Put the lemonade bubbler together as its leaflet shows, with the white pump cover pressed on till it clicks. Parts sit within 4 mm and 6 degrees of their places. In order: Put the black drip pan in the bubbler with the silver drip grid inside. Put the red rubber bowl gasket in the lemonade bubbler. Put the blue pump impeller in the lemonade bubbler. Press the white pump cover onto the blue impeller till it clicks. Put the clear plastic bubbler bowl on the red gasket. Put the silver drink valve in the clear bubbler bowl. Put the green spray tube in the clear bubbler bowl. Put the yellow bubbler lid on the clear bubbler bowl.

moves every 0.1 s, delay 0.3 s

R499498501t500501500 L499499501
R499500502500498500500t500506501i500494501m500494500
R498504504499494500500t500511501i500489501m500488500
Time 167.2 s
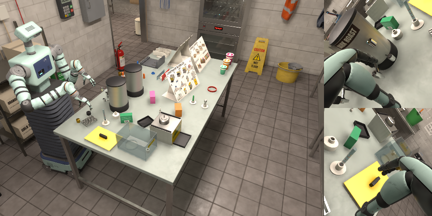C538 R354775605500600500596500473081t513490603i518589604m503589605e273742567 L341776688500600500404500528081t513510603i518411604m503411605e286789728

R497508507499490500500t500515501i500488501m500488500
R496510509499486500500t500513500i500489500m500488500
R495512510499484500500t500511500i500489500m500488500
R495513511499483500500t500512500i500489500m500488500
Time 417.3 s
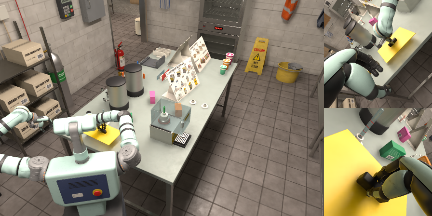C538 R389796574500600499551501586012t512528606i519552607m503553609e445733529 L336740510499600500438500421030t512482604i518439605m503439605e273719440

R519447498 L549480502500518500500
R524449497 L546481502501517500500
R529453496 L536486500501513499500
R534457496 L524491499500508499500
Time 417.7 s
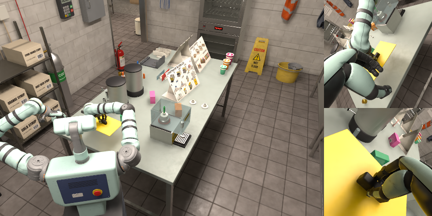C538 R394777573499600500551501586012t512528606i519552607m503553609e452719527 L355732512499600500421499439030t512482604i518439605m503439605e279717464

R539462496 L512494499500504499500
R543467495500499499500
R546472495
R549477496499499500500
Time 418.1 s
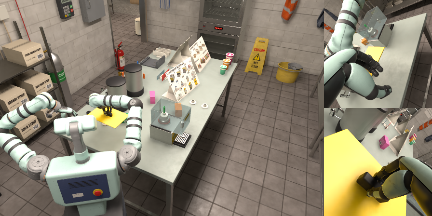C538 R411757572499600500550501586012t512528606i519552607m503553609e467708523 L367728512500600500413500451030t512482604i518439605m503439605e286715475

R551480497
R552482497
R552482498
R552483500
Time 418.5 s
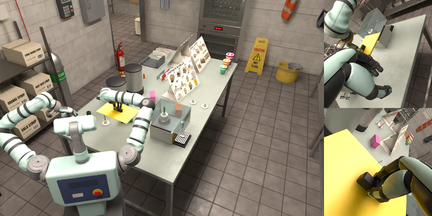C538 R430749570499600499549501587012t512528606i519552607m503553609e486705516 L366728512500600500413500451030t512482604i518439605m503439605e285716475

R552486501500499499500
R551488502
R552490504
R552491505 L500499499
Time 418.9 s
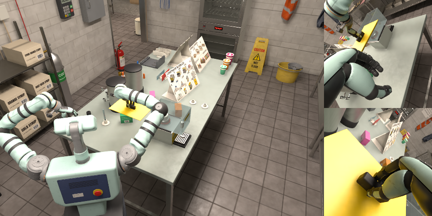C538 R453743570499600499548501588012t512528606i519552607m503553609e503707506 L367728512500600500413500451030t512482604i518439605m503439605e285716475

R551493506500499500500
R551494508
R551496509
R551498509500500499500
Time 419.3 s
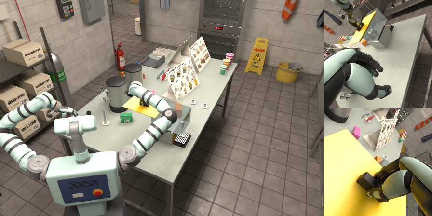C538 R479740573499600499547501588012t512528606i519552607m503553609e515711497 L367728512500600500413500451030t512482604i518439605m503439605e285716475

R550498509
R549499510500499500500
R546504510
R541510508
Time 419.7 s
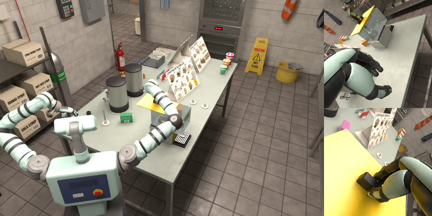C538 R503740578499600498547502588012t512528606i519552607m503553609e520715491 L367728512500600500413500451030t512482604i518439605m503439605e285716475

R527514504501500499500
R513514501
R504507500
R499500499
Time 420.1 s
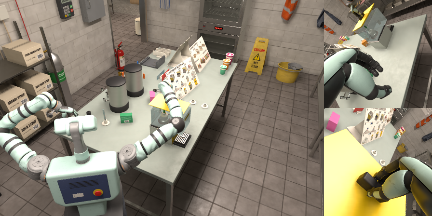C538 R518745581499600498546502589012t511528606i519552607m503553609e523718489 L367728512500600500413500451030t512482604i518439605m503439605e285716475

hold
hold
hold
hold
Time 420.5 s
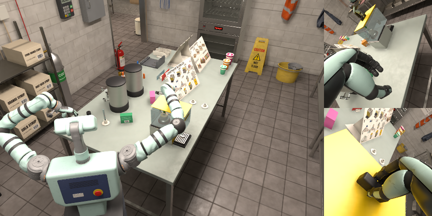C538 R519747581500600499546501589012t511528606i519552607m503553609e523719489 L367728512500600500413500451030t512482604i518439605m503439605e285716475

R498497498
R496496498 L498498498
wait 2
L499499498
hold
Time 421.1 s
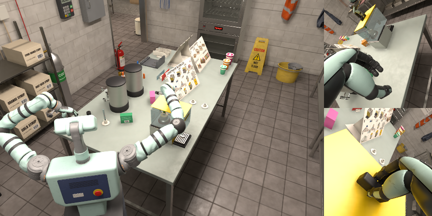C538 R518747581500600499546501589012t511528606i519552607m503553609e523719489 L367728512500600500413500451030t512482604i518439605m503439605e285716475

hold
R498499498501501498500
R497500498501502497500
R498500499501502498500
R498501499501502498500
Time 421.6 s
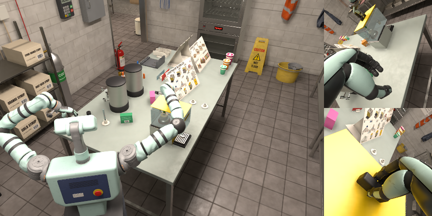C538 R518747581501600499547500588012t511528606i519552607m503553609e523719489 L367728512500600500413500451030t512482604i518439605m503439605e285716475

R497502499501502497500
R498501499
R499501498
R499502498
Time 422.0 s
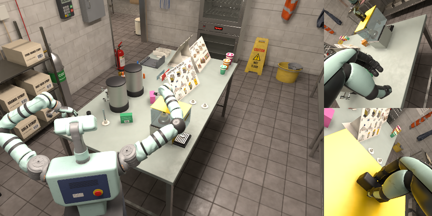C538 R518749581505600500550497587012t511528606i519552607m503553609e523719489 L367728512500600500413500451030t512482604i518439605m503439605e285716475

R499502498
R499502498
R499502498
R499501499
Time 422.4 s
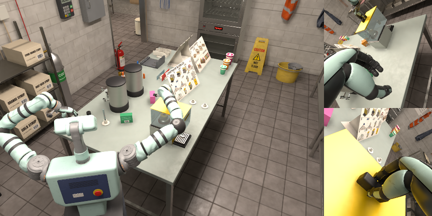C538 R518751581505600500550497587012t511528606i519552607m503553609e524719489 L367728512500600500413500451030t512482604i518439605m503439605e285716475

hold
R499498498
hold
hold
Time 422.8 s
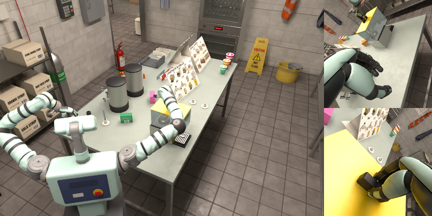C538 R518753581505600501550497587012t511528606i519552607m503553609e524720489 L367728512500600500413500451030t512482604i518439605m503439605e285716475

R499498498t499504499i499492498m500491497
Rt500501500i500498500m500498500
Rt500499500i500501500m500501500
Ri500502500m500502500
Rt500500499i500503499m500502499
Rt500499499i500503499m500503499
Rt501495499i500505499m501504498
Rt501491499i499507499m500506498
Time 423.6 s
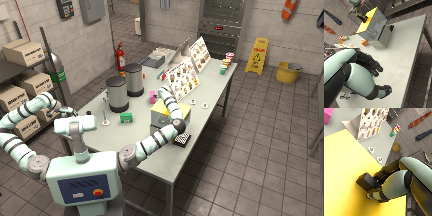C538 R518753581505600501550497587017t511525606i519554607m503555609e524720489 L367728512500600500413500451030t512482604i518439605m503439605e285716475

Rt501491499i499507499m500507498
Rt501495499i499504499m500504498
hold
hold
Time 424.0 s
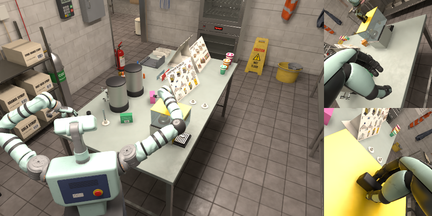C538 R518753581505600500550497587027t512520605i518560606m503560607e524720489 L367728512500600500413500451030t512482604i518439605m503439605e285716475

Rm500499500
Ri500499500
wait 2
R499488499
R498477498
R492469492500498500500
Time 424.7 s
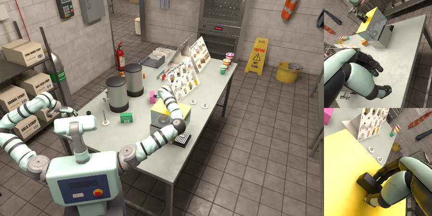C538 R518752581505600500550497587032t513517604i518561605m503561605e524720489 L367728512500600500413500451030t512482604i518439605m503439605e285716475

R485466486500495500500
R476473477500492500500
R469482470500489500500
R466489468500487501500
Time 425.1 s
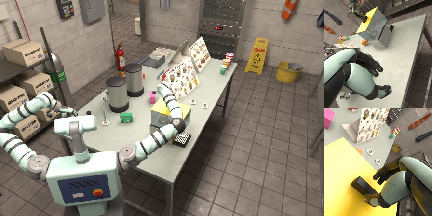C538 R514741578505600501546497589032t513517604i518561605m503561605e523717488 L367728512500600500413500451030t512482604i518439605m503439605e285716475

R466493468499487501500
R468495469499488501500
R471496472499489501500
R477496478499492501500
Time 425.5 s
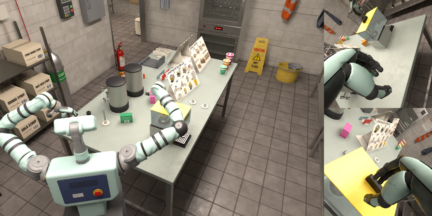C538 R500736565505600502529496596032t513517604i518561605m503561605e526717480 L367728512500600500413500451030t512482604i518439605m503439605e285716475

R484497485499494501500
R492498492
hold
R499499499
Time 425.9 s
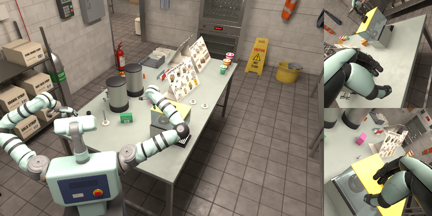C538 R490735556504600502517497599032t513517604i518561605m503561605e528717476 L366728512500600500413500451030t512482604i518439605m503439605e285716475

hold
hold
hold
hold
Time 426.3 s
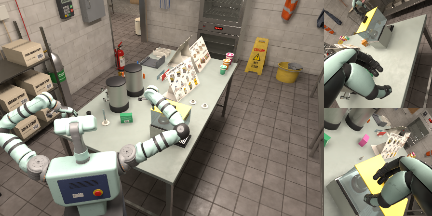C538 R489735556503600502516498599032t513517604i518561605m503561605e528717476 L367728512500600500413500451030t512482604i518439605m503439605e285716475

hold
hold
hold
hold
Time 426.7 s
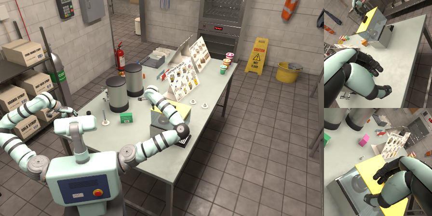C538 R489735556503600502516498599032t513517604i518561605m503561605e528717476 L366728512500600500413500451030t512482604i518439605m503439605e285716475

hold
hold
hold
hold
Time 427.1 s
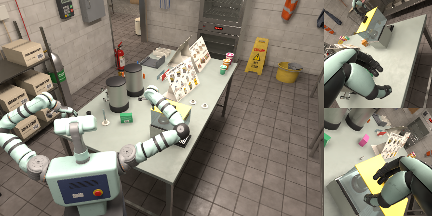C538 R489735556503600502516498599032t513517604i518561605m503561605e528717476 L366728512500600500413500451030t512482604i518439605m503439605e285716475

done
